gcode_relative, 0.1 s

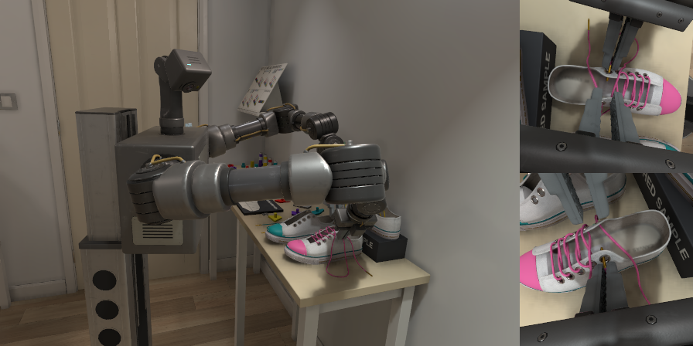R 547 -13 90, -8 60 -80, 99 14 0, 3. L 539 45 139, 6 -39 -92, -99 -14 0, 12. Base. Camera 228 -906 507, 7 97 -25, 100 -6 4

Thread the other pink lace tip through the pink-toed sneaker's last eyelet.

T1 G91 G1 X0.0 Y0.0 Z0.0 A0.0 B0.0 C0.0 S5.8
T2 G91 G1 X0.1 Y-1.7 Z-5.7 A0.1 B0.2 C0.3 S12.4
